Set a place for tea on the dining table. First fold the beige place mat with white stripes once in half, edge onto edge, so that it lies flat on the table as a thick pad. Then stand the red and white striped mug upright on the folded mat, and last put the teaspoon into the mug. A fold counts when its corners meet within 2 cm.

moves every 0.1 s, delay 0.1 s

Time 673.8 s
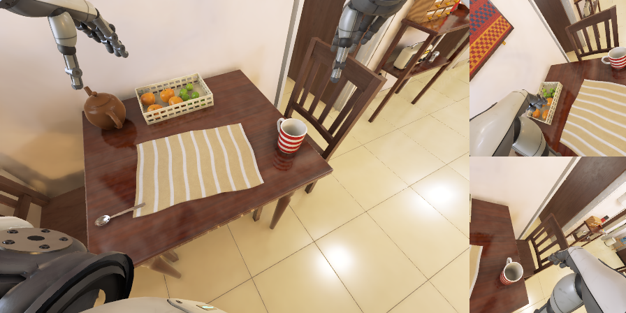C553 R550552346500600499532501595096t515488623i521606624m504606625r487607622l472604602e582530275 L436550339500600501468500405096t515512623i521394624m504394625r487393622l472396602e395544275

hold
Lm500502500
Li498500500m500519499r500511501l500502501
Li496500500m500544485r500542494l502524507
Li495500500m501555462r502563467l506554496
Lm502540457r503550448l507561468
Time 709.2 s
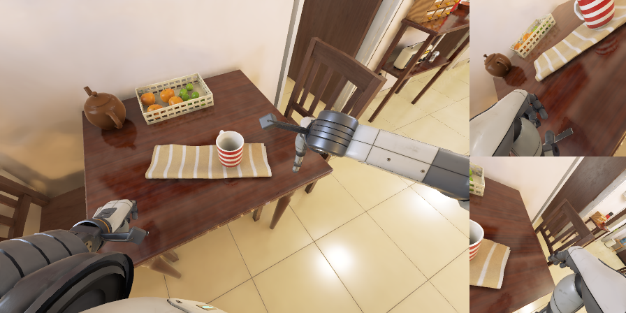C553 R543605332502600507531493595096t515488623i521605624m504606625r487607622l472604602e592557269 L432641294500600500511500401011t517472606i518435608m506456574r490460566l479461560e428585203

L506524495
L503519498500501500500
L501513500
L500503500
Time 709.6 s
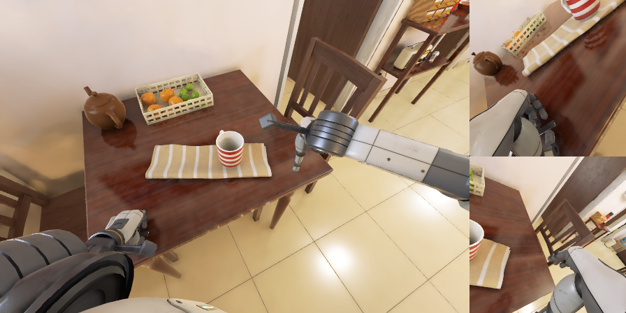C553 R543605332502600507531493595096t515488623i521605624m504606625r487607622l472604602e592557269 L434650292500600500508500400011t517472606i518435608m506456574r490460566l479461560e432587202

hold
L500499500
L500501500
hold
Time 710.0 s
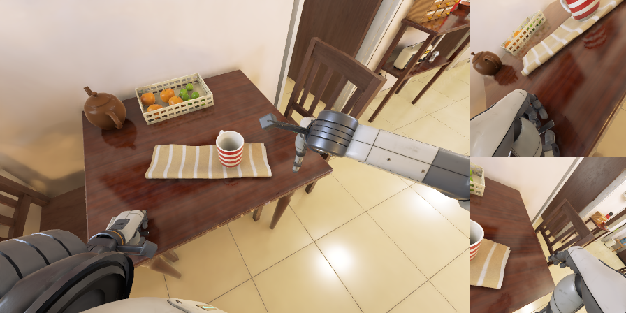C553 R543605332502600507531493595096t515488623i521605624m504606625r487607622l472604602e592557269 L434650292500600500508500400011t517472606i518435607m506456574r490460566l479461560e432587202

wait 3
L500501500
L500503500
L500503500
L500503500
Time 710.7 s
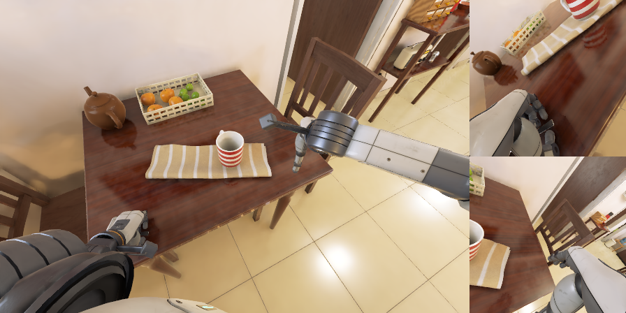C553 R543605332502600507531493595096t515488623i521605624m504606625r487607622l472604602e592557269 L434651292500600500508500400011t517472606i518435607m506456574r490460566l479461560e432587202

R500500500
L500502499i499499502
L500501499i499498502
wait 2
Lt500498500i500501501
Lt500495500i500504501
hold
L500501499i500505500
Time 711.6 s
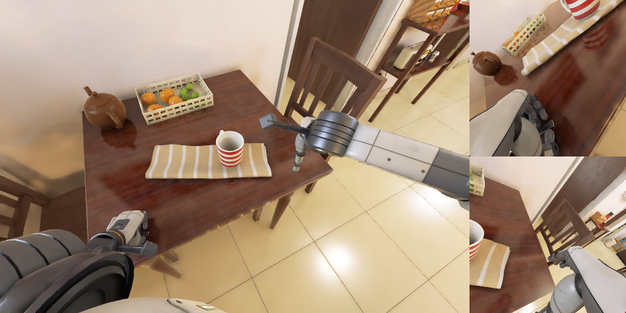C553 R543605332502600507531493595096t515488623i521605624m504606625r487607622l472604602e592557269 L434651292500600501508501400006t517468606i518438608m506456574r490460566l479461560e432587202

Lt500498500i500505500
Li500505500
Lt500503500i500505500
Li500505500
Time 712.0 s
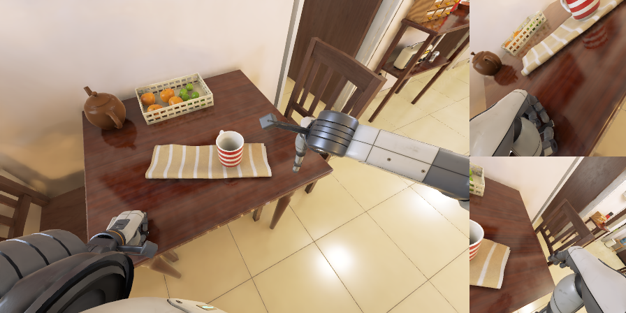C553 R543605332502600507531493595096t515488623i521605624m504606625r487607622l472604602e592557269 L434651292500600500508500400002t517467606i518443608m506456574r490460566l479461560e432587202

Li500505500
Li500504500
Lt500498499i500501499
Lt501495498i501502498m500500497r500500497l500500498
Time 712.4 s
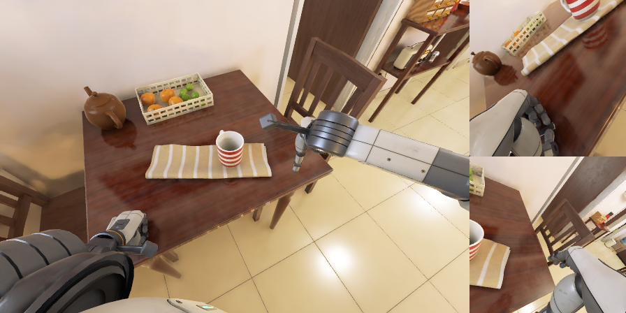C553 R543605332502600507531493595096t515488623i521605624m504606625r487607622l472604602e592557269 L434651292500600500508500400003t517469606i519447608m506457574r490460566l479461560e432587202

Ll501500497
Lm500500497r500500497
Lt500498499m500500497r500500497l501499497
Lm500500497r500500497
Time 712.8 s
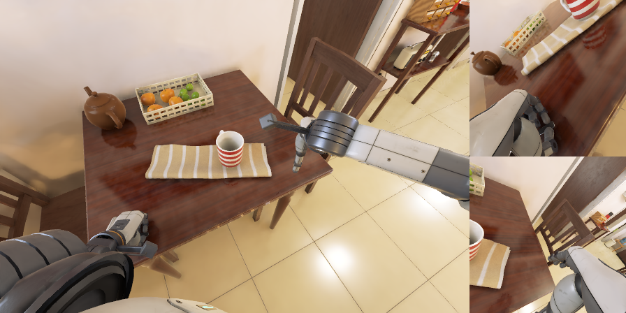C553 R543605332502600507531493595096t515488623i521605624m504606625r487607622l472604602e592557269 L434651292500600500508500400001t518467606i519445608m506456571r490460563l479461557e432587202

hold
Li500504498m500500497r500500497l500500498
hold
hold
L499498500500500496500m500499498r500499499l500499499
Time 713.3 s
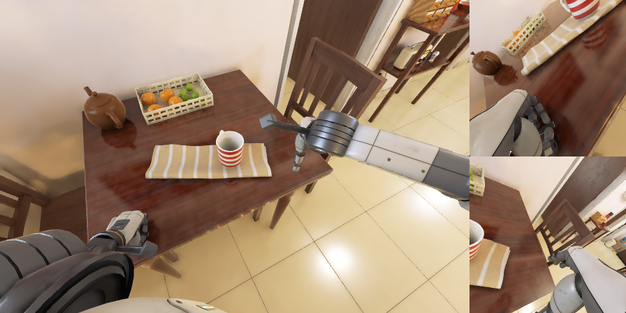C553 R543605332502600507531493595096t515488623i521605624m504606625r487607622l472604602e592557269 L434651292500600500508500400001t518467606i519444608m506456567r490460559l479460554e432587202

L498494500501500492500
L497489501501500489500
L497485500501500485500i501505498r500499499e478481501
L497483500502500483500e482481500
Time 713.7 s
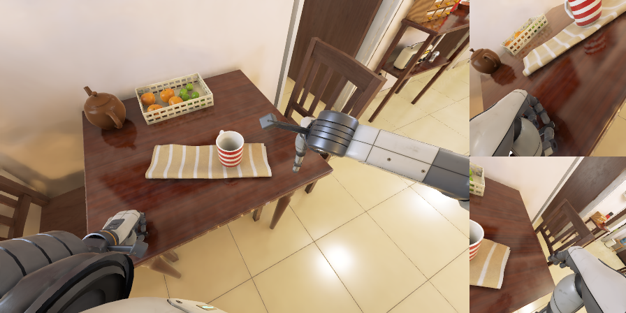C553 R545608329502600507533493594096t515488623i521605624m504606625r487607622l472604602e594560265 L436651290511599500506500400002t518467607i519444608m506455565r490459558l479459553e427586201

L497483500502499482500e487485500
L496483500501499482500e494492500
L496483500501500482500e503503500
L497483501501500481500e510512500
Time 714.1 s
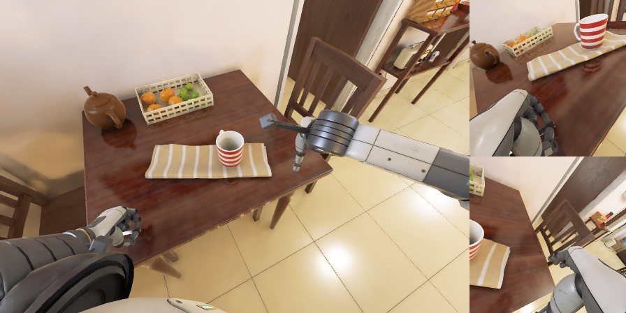C553 R543605332502600507531493595096t515488623i521605624m504606625r487607622l472604602e592557269 L433639292539592503508500400002t518467607i519445608m506455565r490458558l479459553e421577202

L497484500502500481500e511517503
L497484500502500481500e506513504
L496485500501500481500
L496486500501500481500
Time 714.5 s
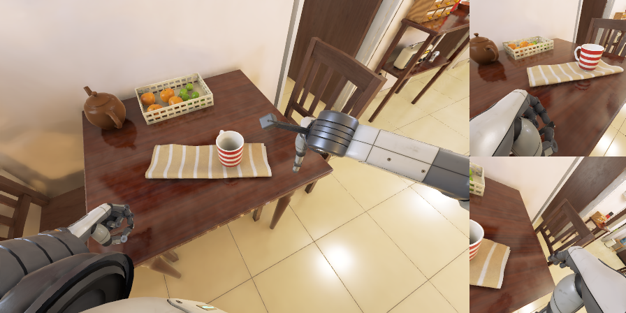C553 R543605332502600507531493595096t515488623i521605624m504606625r487607622l472604602e592557269 L433631292564577505508500400002t518467607i519445608m506455565r490458558l479459553e423582204

L496487500501499481500
L495488500502499481500e504515510
L495489500502500482500e505517512
L495488500501500481500e501512511
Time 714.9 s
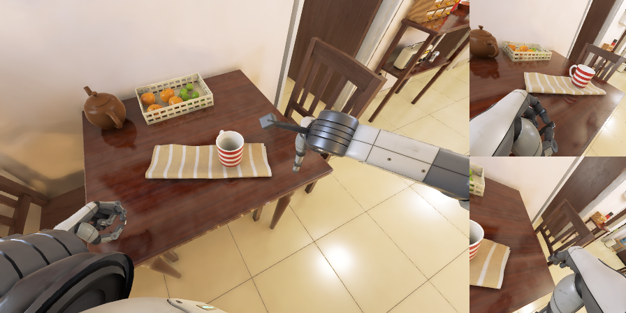C553 R543605332502600507531493595096t515488623i521605624m504606625r487607622l472604602e592557269 L431625292583556507508501400002t518467607i519445608m506455565r490458558l479459553e424588208

L496487500501500481500
L495486500501500482500
L496484501501500483500
L504478507501500484500
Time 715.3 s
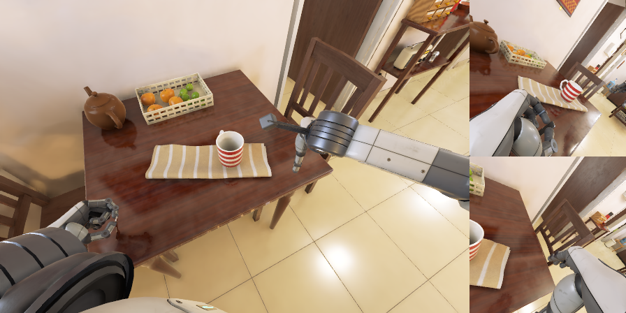C553 R543605332502600507531493595096t515488623i521605624m504606625r487607622l472604602e592557269 L429618292595531508508500400002t518467607i519445608m506455565r490458558l479459553e423591212

L513473514501500487500
L522471522500500493500
L529471527500500498500
L532470529
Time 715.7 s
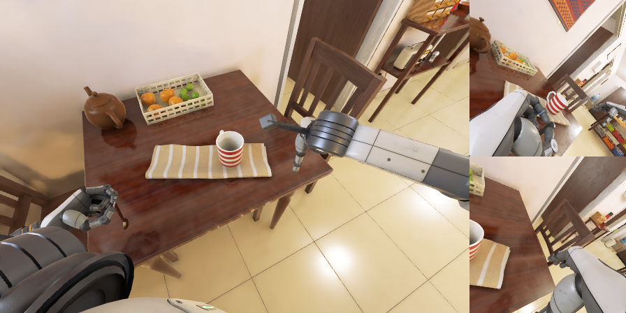C553 R543605332502600507531493595096t515488623i521605624m504606625r487607622l472604602e592557269 L437606299598515508508500400002t518467607i519445608m506455565r490458558l479459553e423592214

L532470529e491499508
L533472530e487499512
L533475530e485501518
L534480532e484502524
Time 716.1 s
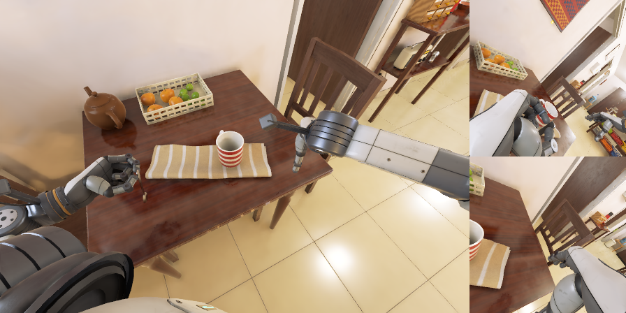C553 R543605332502600507531493595096t515488623i521605624m504606625r487607622l472604602e592557269 L451593312599515507507500400002t518467607i519445608m506455565r490458558l479459553e417592220

L536484533e483501530
L539489535e482500536
L539494535e482499542
L539498535e484497547
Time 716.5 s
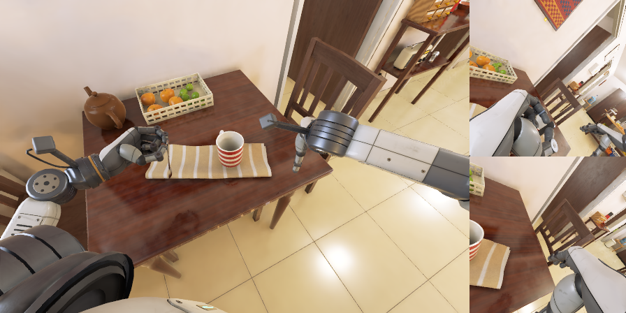C553 R543605332502600507531493595096t515488623i521605624m504606625r487607622l472604602e592557269 L468586327599515507507500400002t518467607i519445608m506455565r490458558l479459553e410592236

L538501535e486494551
L539501536e490491555
L538501536e499494555
L537501535e512503550
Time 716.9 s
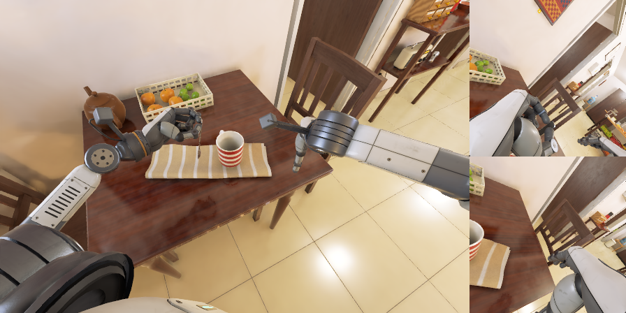C553 R543605332502600507531493595096t515488623i521605624m504606625r487607622l472604602e592557269 L485585342599515507507500400002t518467607i519445608m506455565r490458558l479459553e406590259

L534502533
L528502527
L521502520
L511502511
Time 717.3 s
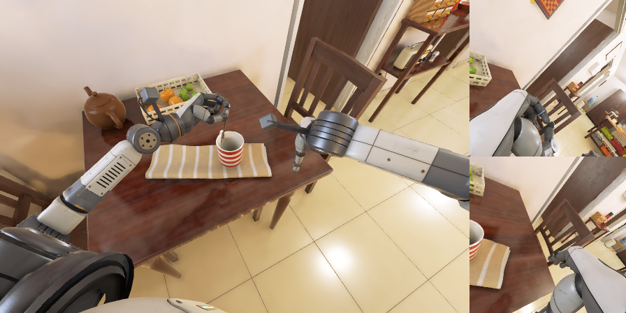C553 R543605332502600507531493595096t515488623i521605624m504606625r487607622l472604602e592557269 L499586354599515507507500400002t518467607i519445608m506455565r490458558l479459553e416595273

hold
L500501500
hold
Lt499499498r499499499
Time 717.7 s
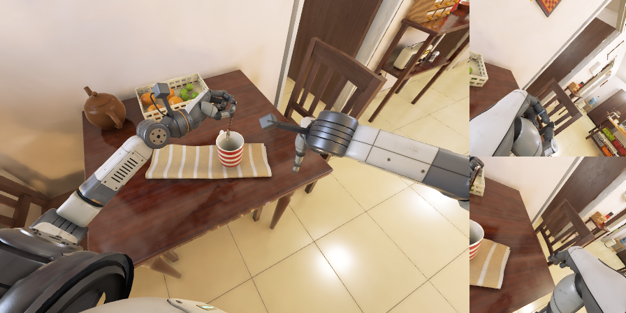C553 R543605332502600507531493595096t515488623i521605624m504606625r487607622l472604602e592557269 L500586356599515508508500400002t518467607i519445608m506455565r490458558l479459553e417596274

L500504500
L499511500
L498519500
L497525500
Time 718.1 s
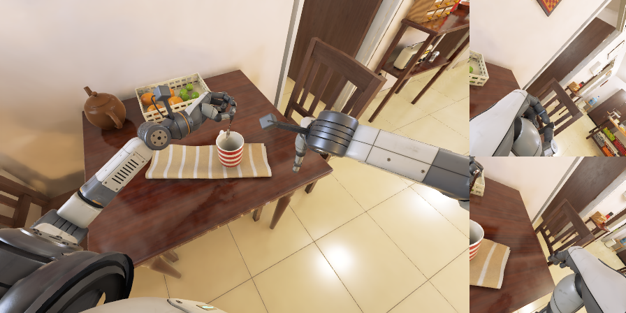C553 R543605332502600507531493595096t515488623i521605624m504606625r487607622l472604602e592557269 L500589356599515508508500400002t517467606i519445608m506455565r490458557l478459552e417596273

L496529499501500501500
L496530499
L497529500
L497527499
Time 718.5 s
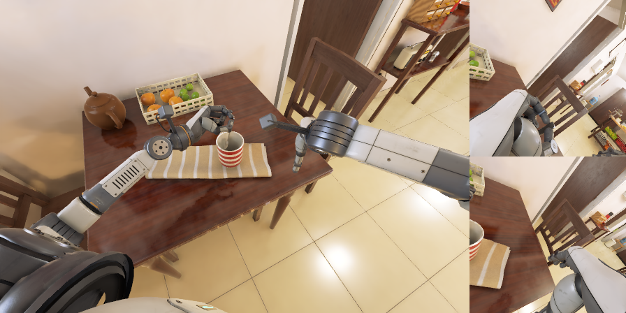C553 R543605332502600507531493595096t515488623i521605624m504606625r487607622l472604602e592557269 L499600356598516508508501400002t517467606i519445608m506455565r490458557l478459552e417597271

L497522499
L498516500
L500510500
L500504500
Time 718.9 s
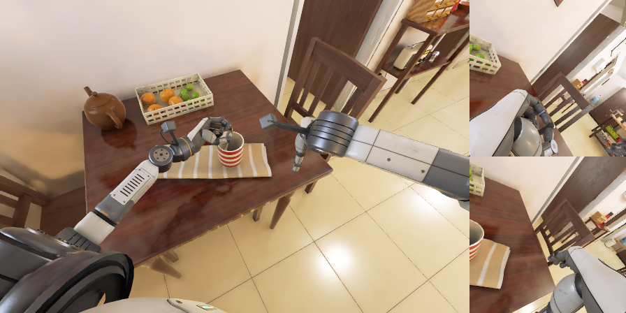C553 R543605332502600507531493595096t515488623i521605624m504606625r487607622l472604602e592557269 L498610356598516508508501400002t517467606i519445608m506455565r490458557l478459552e423603267

hold
hold
hold
L500499500i501504498
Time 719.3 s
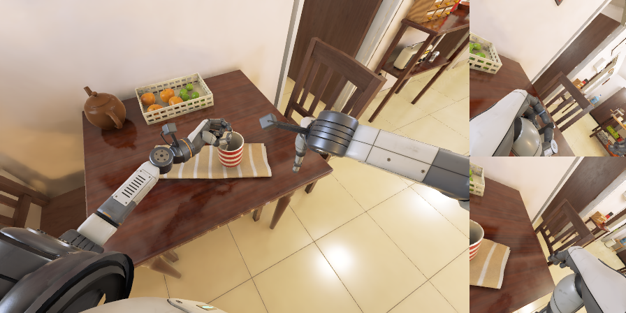C553 R543605332502600507531493595096t515488623i521605624m504606625r487607622l472604602e592557269 L498611356598516508508501400002t517467606i519445608m506455565r490458557l478459552e424604267

Lt500499500i500501499
L500499500t500501500i500499500
L499497500t500503500i499497500
L495494500t500506500i500495500
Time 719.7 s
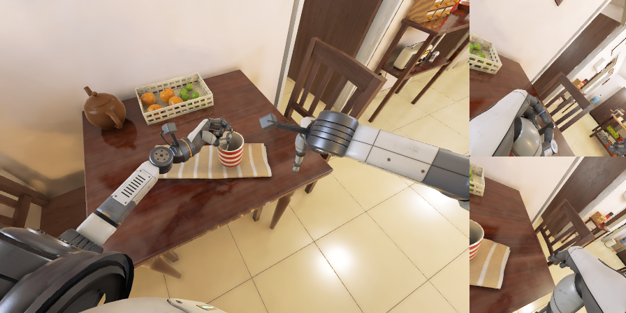C553 R543605332502600507531493595096t515488623i521605624m504606625r487607622l472604602e592557269 L497610356598516508508501400004t517468606i519444608m506455565r490458557l478459552e423603267

L489490499t499513501i498483500m500501504r500502503l500501502
L480486499t499510500i498483499m500500506r500503504l500501504
L472482499m500500506r501503504l500501503
L466481498i499496500m500500505r500500505
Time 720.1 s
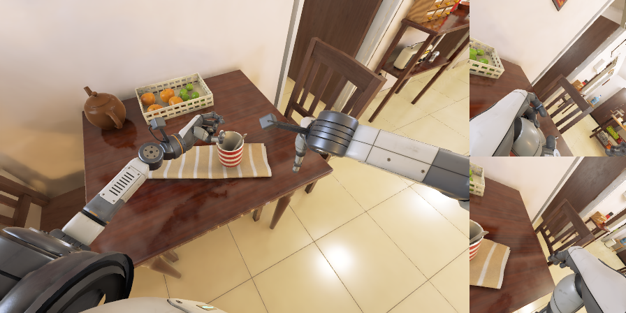C553 R543605332502600507531493595096t515488623i521605624m504606625r487607622l472604602e592557269 L489604355598516508508501400024t516480607i517426607m506456570r490460561l478460556e417599265

L461481497t500501500m500501504l501500502
L460481497r500499503
L463482498r500500502
L471486498l500500502
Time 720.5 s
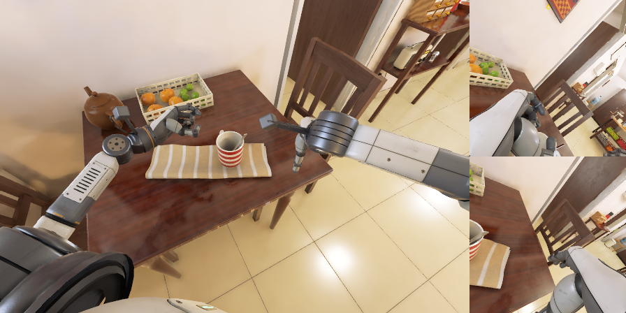C553 R543605332502600507531493595096t515488623i521605624m504606625r487607622l472604602e592557269 L474597354598516508508501400024t516481607i516426608m506457574r490460565l479460557e412596261

L478490499
L488495500
hold
L500500500
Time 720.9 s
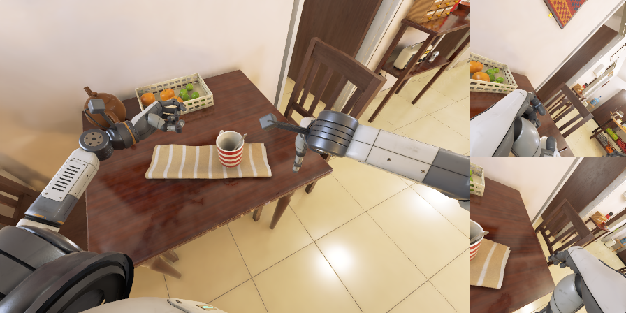C553 R543605332502600507531493595096t515488623i521605624m504606625r487607622l472604602e592557269 L466593354598516508508501400024t516481607i516426608m506457574r490460566l478460559e409593259

hold
hold
hold
hold
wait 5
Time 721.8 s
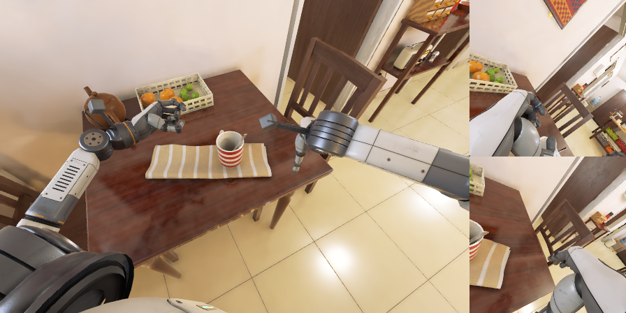C553 R543605332502600507531493595096t515488623i521605624m504606625r487607622l472604602e592557269 L467593354598516508508501400024t516481607i516426608m506457574r490460566l478460559e409593259

hold
hold
hold
hold
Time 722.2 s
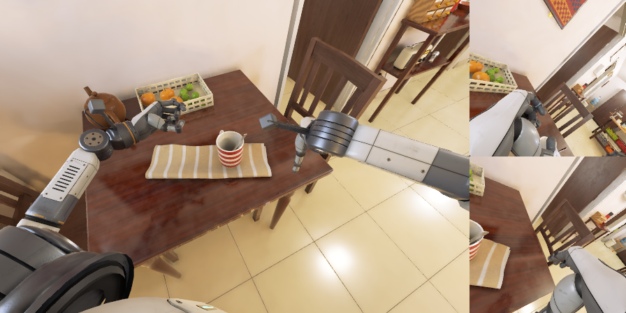C553 R543605332502600507531493595096t515488623i521605624m504606625r487607622l472604602e592557269 L467593354598516508508501400024t516481607i516426608m506457574r490460566l478460559e409593259

hold
hold
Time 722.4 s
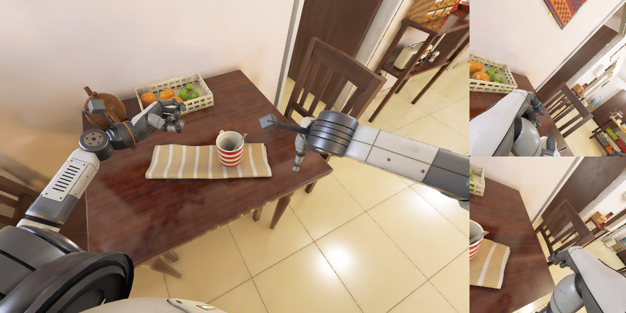C553 R543605332502600507531493595096t515488623i521605624m504606625r487607622l472604602e592557269 L467593354598516508508501400024t516481607i516426608m506457574r490460566l478460559e409593259

hold
hold
hold
hold
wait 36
done
